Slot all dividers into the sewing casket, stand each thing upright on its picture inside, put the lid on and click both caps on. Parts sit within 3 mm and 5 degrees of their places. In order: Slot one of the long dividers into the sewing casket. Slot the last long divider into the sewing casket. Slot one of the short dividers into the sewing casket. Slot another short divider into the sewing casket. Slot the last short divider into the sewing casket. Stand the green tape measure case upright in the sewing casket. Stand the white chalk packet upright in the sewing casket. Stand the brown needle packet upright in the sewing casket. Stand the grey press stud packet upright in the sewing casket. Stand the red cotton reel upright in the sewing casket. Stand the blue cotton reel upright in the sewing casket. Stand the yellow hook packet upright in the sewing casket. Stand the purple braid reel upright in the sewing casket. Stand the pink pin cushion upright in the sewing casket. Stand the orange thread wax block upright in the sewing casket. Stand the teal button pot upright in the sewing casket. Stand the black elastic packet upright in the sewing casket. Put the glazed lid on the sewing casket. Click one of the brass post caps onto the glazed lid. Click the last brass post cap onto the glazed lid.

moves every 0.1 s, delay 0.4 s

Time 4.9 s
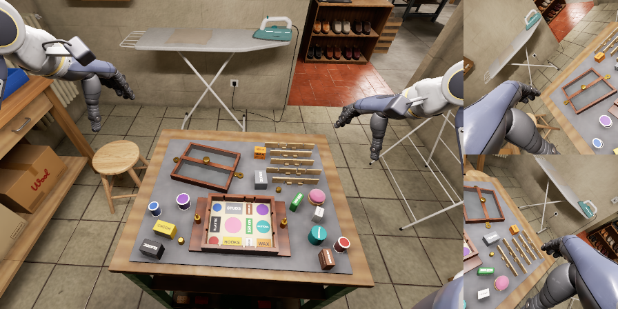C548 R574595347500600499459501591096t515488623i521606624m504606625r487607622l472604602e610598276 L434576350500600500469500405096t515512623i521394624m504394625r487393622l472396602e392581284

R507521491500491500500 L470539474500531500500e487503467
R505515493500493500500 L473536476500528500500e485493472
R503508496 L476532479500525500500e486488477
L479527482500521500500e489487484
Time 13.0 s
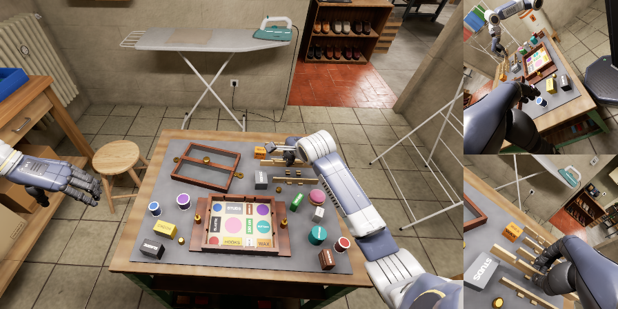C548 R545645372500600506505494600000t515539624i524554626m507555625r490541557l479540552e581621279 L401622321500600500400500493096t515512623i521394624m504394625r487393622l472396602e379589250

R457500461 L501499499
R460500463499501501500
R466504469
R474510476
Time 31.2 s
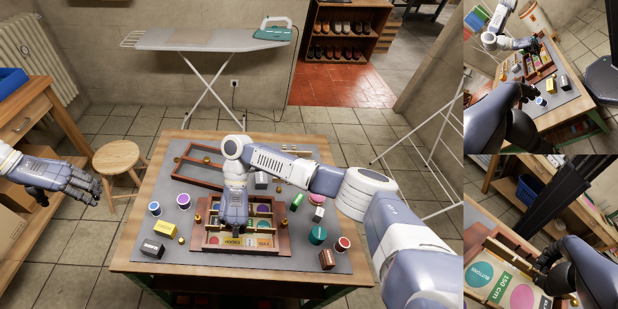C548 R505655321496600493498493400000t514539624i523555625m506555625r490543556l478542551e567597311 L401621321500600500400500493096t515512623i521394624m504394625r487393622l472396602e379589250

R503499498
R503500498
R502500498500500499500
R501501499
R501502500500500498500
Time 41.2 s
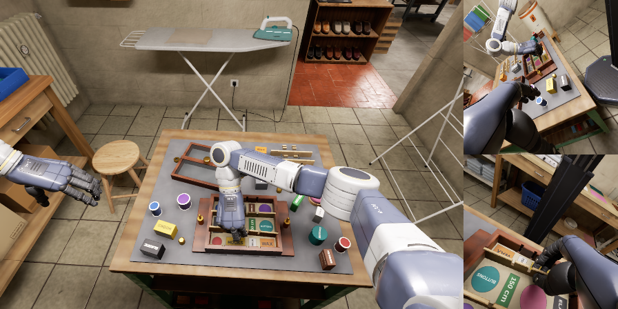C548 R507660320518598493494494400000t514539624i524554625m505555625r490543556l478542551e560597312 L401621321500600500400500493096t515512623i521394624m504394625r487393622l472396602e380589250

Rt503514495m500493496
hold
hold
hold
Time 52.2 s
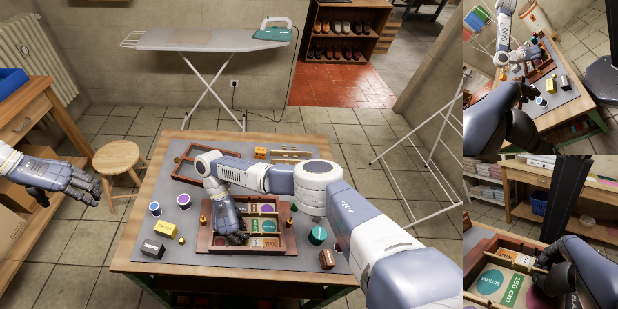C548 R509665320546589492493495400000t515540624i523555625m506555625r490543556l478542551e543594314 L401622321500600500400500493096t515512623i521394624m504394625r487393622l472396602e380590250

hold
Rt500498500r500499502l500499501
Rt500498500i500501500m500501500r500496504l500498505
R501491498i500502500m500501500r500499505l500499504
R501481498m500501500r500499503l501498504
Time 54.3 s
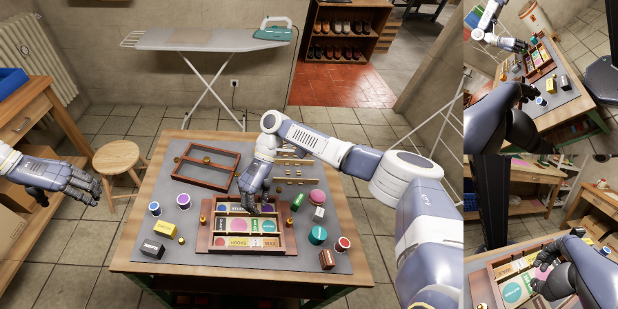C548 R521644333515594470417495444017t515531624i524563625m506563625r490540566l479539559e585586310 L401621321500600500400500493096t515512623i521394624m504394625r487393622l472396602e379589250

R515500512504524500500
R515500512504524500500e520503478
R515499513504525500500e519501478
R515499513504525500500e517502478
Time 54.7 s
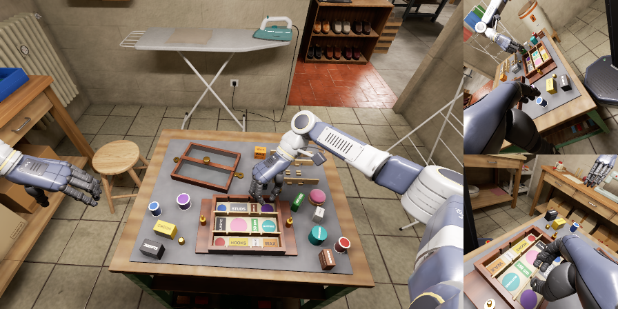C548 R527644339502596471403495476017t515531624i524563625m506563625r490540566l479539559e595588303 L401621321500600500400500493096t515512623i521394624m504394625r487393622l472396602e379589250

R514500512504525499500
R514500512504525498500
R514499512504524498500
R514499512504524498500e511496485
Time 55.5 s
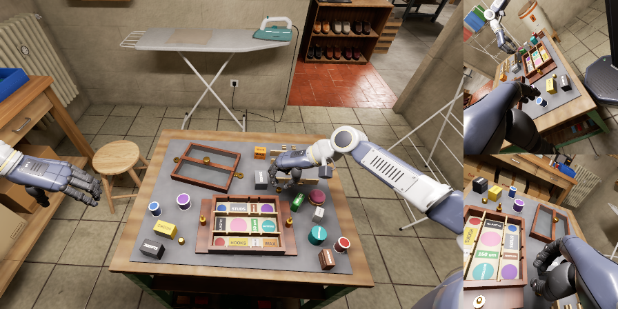C548 R539644352488598487413496550017t515531624i524563625m506563625r490540566l479539559e611590283 L401622321500600500400500493096t515512623i521394624m504394625r487393622l472396602e379590250

R512500512502525497500
R513499513502525497500
R513500513501525496500
R513501513501525496500
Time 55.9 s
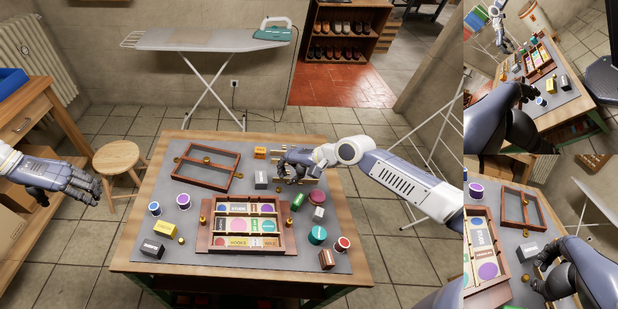C548 R545645359489599497438495579017t515531624i524563625m506563625r490540566l479539559e615586279 L401622321500600500400500493096t515512623i521394624m504394625r487393622l472396602e379589250

R513506514501525496500e488514510
R513513513501523496500e486514512
R510517509501515497500e488513508
R505519504500506499500e492511503
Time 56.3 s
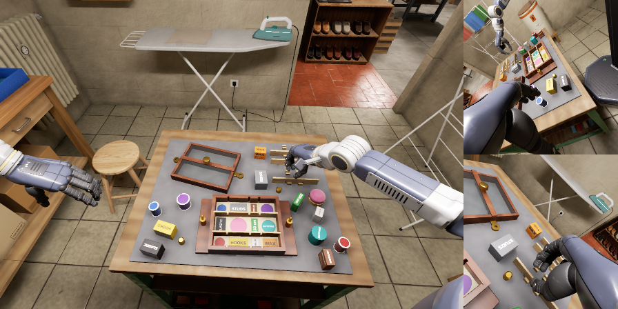C548 R551645365494600503472496596017t515531624i524563625m506563625r490540566l479539559e614588280 L401621321500600500400500493096t515512623i521394624m504394625r487393622l472396602e379589250

R502513500e495506501
R501504499
hold
R500500499
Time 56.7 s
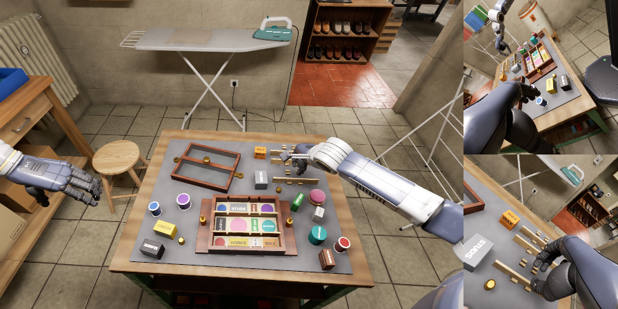C548 R556650371500600505503495600017t515531624i524563625m506563625r490540566l479539559e609594283 L401622321500600500400500493096t515512623i521394624m504394625r487393622l472396602e379589250

R500500499
hold
R501502499
R501510499
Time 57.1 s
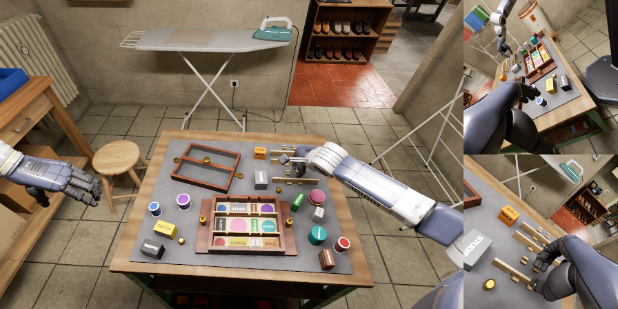C548 R556653371500600505504495600017t515531624i524563625m506563625r490540566l479539559e608596283 L401622321500600500400500493096t515512623i521394624m504394625r487393622l472396602e379590250

R501517499501501500500
R500520499
R500519499
R500516499e496505502
R501511499
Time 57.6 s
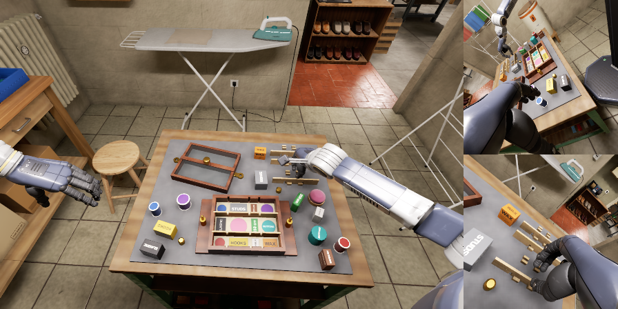C548 R557656371500600505504495600017t515531624i524563625m506563625r490540566l479539559e607597283 L401622321500600500400500493096t515512623i521394624m504394625r487393622l472396602e379590250

R501505499
hold
hold
Rt500505500i500496500m500495500
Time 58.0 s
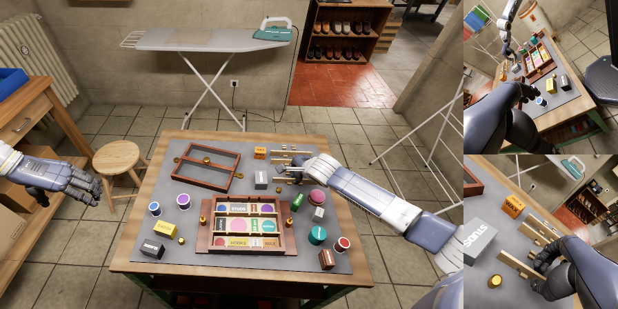C548 R556664371500600505505495600017t515531624i524563625m506563625r490540566l479539559e605601282 L401622321500600500400500493096t515512623i521394624m504394625r487393622l472396602e379589250

hold
Rt500505500i500496500m500495500
Rt500504500i500496500m500495500
Rt500504500i500496500m500495500
Rt500504500i500496500m500495500
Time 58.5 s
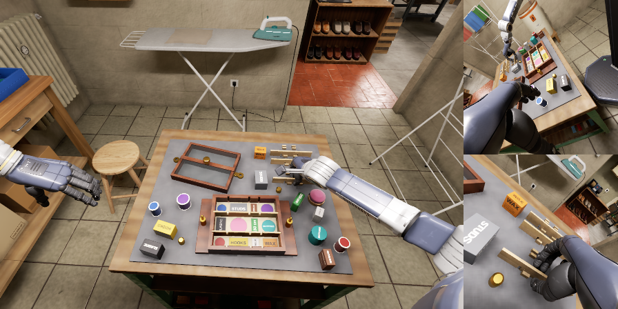C548 R556665371500600506505494600015t515532624i524562625m506562625r490540566l479539559e605601282 L401621321500600500400500493096t515512623i521394624m504394625r487393622l472396602e379589250

Rt500499500i500495500m500500499
Ri500495500m500501499
Rt500504499i500499500m500498499
Rt501512497i499498499m500494499r500500499l500501499
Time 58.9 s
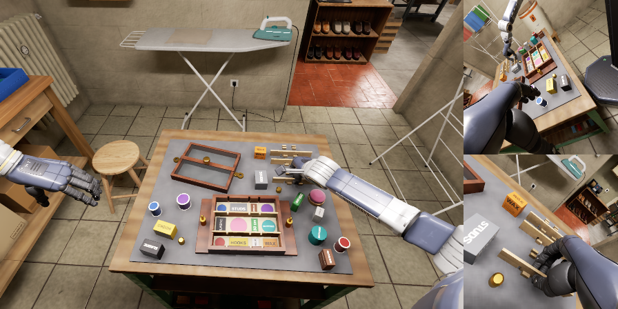C548 R556665371500600506505494600004t515537624i524557625m506555626r490540566l479539559e605601281 L401621321500600500400500493096t515512623i521394624m504394625r487393622l472396602e379589250

Rt502518494i498495497m499492497r500500497l500500498
Rt502518493i498493496m499491496l501500497
Ri498492496m499490495r500500497l501500497
R500497499r500500497
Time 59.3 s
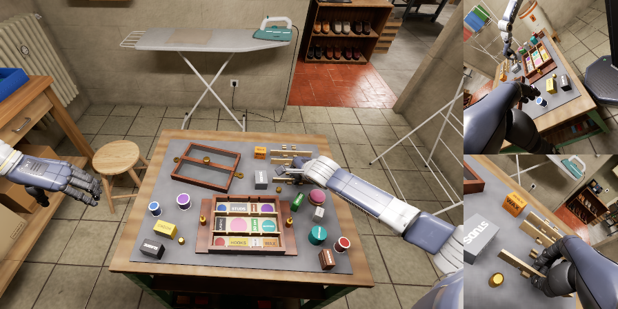C548 R556665371500600506505494600003t515536625i524554626m506555625r490540566l479539559e605601282 L401621321500600500400500493096t515512623i521394624m504394625r487393622l472396602e379589250

R500490499t502516494l500500498
R501481499i499492497r500500497l500500498
R501472499
R499467498500498500500r500500497l500501498
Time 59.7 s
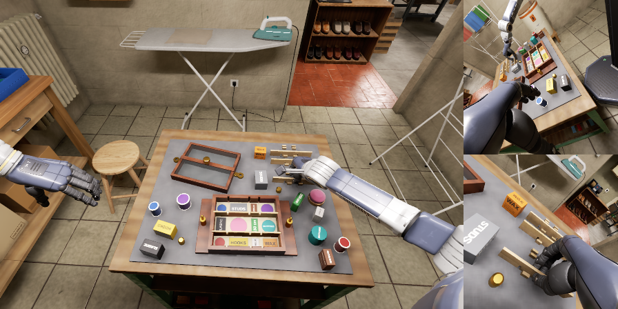C548 R556665371500600506505494600000t515539624i523555625m507554625r490540563l479539556e605601282 L401621321500600500400500493096t515512623i521394624m504394625r487393622l472396602e379589250

R496466495500492500500e512478503
R492472489500485500500
R488483483499479500500r499501499l500501499
R484492478499476500500
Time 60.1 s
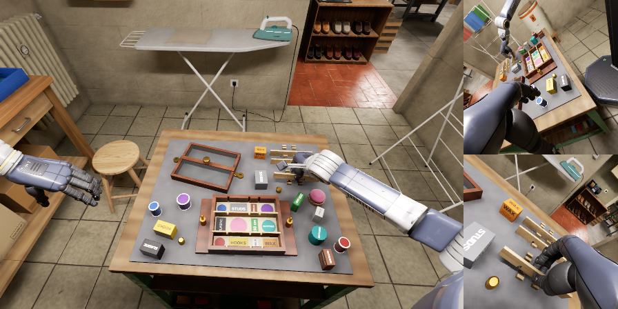C548 R556657371500600506505494600000t515539624i524554625m507554625r491540560l479539554e607598282 L401621321500600500400500493096t515512623i521394624m504394625r487393622l472396602e379589250

R483496477500475500500
R482499477500475501500r500501499l500501499e509482497
R482500477500475501500e507481500
R483500477500475500500e505482502
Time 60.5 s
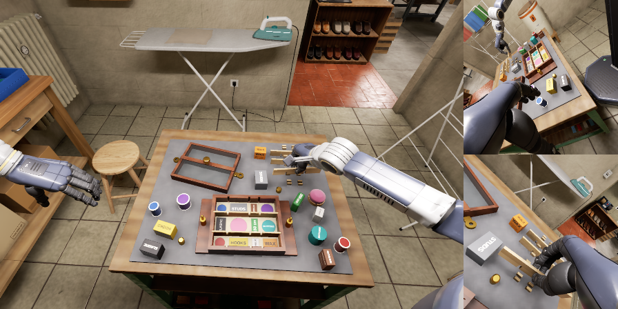C548 R553646367500600505484495599000t515539624i524554625m507554625r490540558l479540552e612589281 L401621321500600500400500493096t515512623i521394624m504394625r487393622l472396602e379589250

R483499476500475500500r500502499
R482499476500475501500
R482500477499475501500
R482500477499475500500
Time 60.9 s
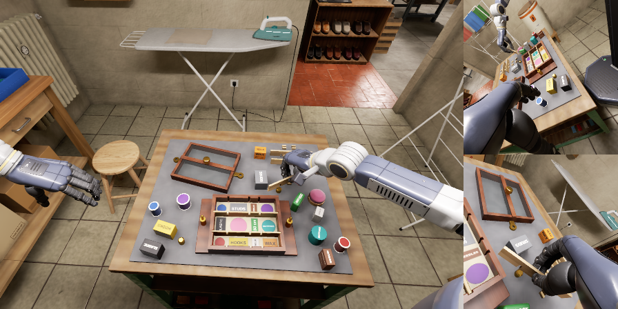C548 R545645357498600505447495585000t515539624i524554625m507554625r490541557l478542551e616582279 L401621321500600500400500493096t515512623i521394624m504394625r487393622l472396602e379589250

R482499477500474500500
R482499476500474500500
R482500476500475500500e493507509
R482502477500477500500e492505512
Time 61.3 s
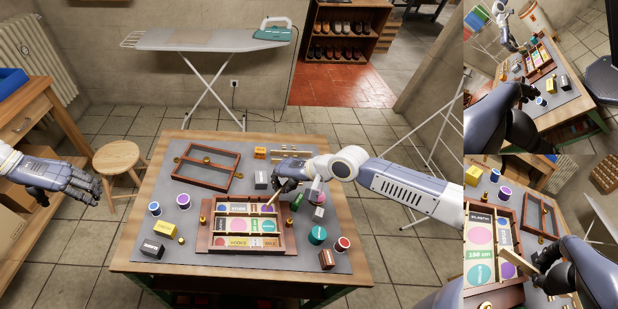C548 R537645347496600503419495559000t515539624i524554625m507554625r490543556l478542551e617578280 L401622321500600500400500493096t515512623i521394624m504394625r487393622l472396602e379590250

R482506477499481500500e491508511
R485511480499487500500m498489494e492509508
R492515488500494501500e494509503
R497514495
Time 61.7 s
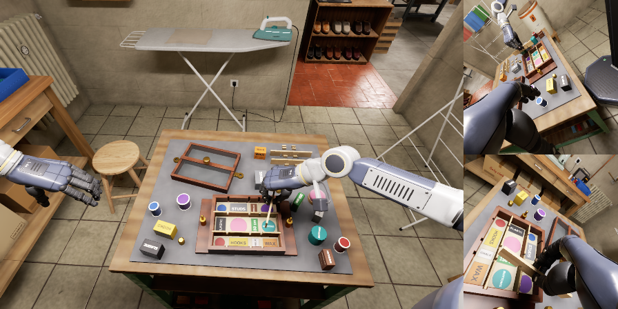C548 R529645336495600502403495524000t515539624i524554625m507554625r490543556l478542551e615581283 L401622321500600500400500493096t515512623i521394624m504394625r487393622l472396602e379590250

R500508498500500500500
hold
hold
hold
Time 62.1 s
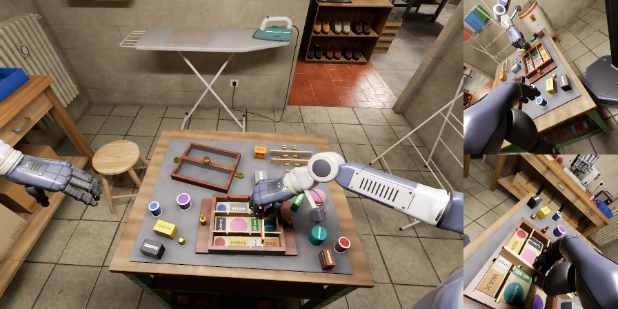C548 R522650328495600500400495503000t515539624i524554625m505553625r490543556l478542551e612585286 L401622321500600500400500493096t515512623i521394624m504394625r487393622l472396602e379589250

R501501500502497500500
R501503500504494500500
R501504500504494500500
R501504499504496500500t500516494
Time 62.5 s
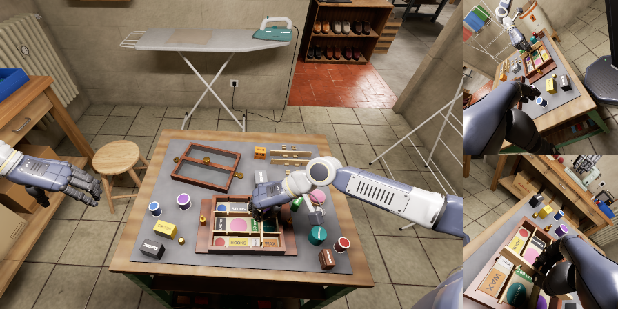C548 R522652328495600500400495503000t515539624i524554625m505553625r490543556l478542551e611586285 L401622321500600500400500493096t515512623i521394624m504394625r487393622l472396602e379590250

R501503498504498500500
R500502497504500500500
R500502497503500500500
R501501498502500500500
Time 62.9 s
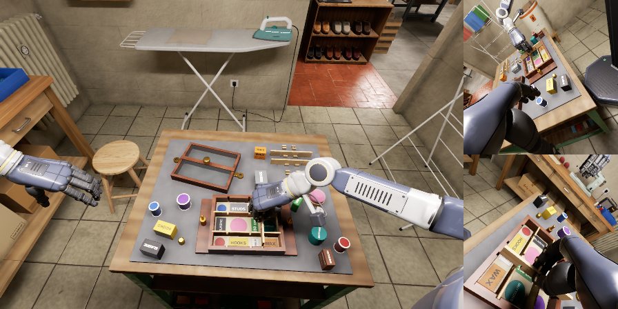C548 R522654329495600504400495495000t515539624i524554625m505553625r490543556l478542551e611587285 L401622321500600500400500493096t515512623i521394624m504394625r487393622l472396602e379590250

hold
hold
R500500499
R500500498499500499500
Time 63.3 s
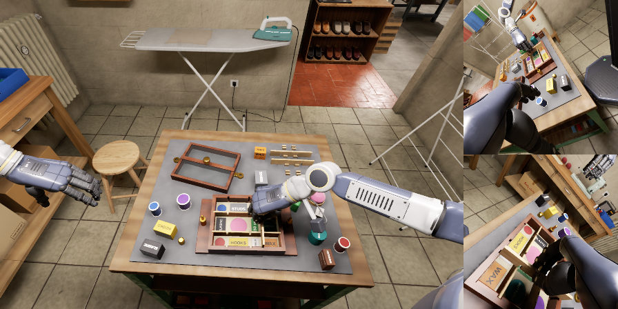C548 R522655328495599509400495494000t515539624i524554625m505553625r490543556l478542551e611588284 L401622321500600500400500493096t515512623i521394624m504394625r487393622l472396602e379590250

R500501497
R500501498499500499500
R501501498498500500500
R501501499497500500500
R501501500497500500500
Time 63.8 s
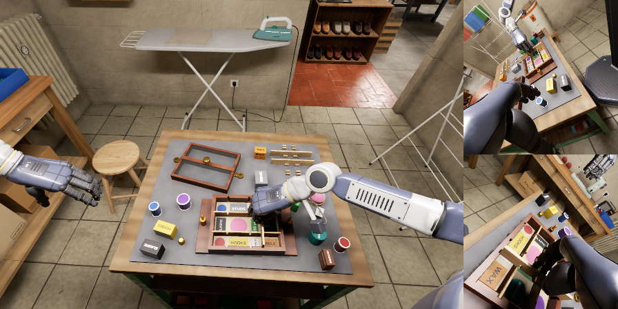C548 R522655328495599509400496494000t515539624i524554625m505553625r490543556l478542551e611588284 L401622321500600500400500493096t515512623i521394624m504394625r487393622l472396602e379590250

R500501499498500500500
R499501499498500500500
R500501500498500500500
R501502500
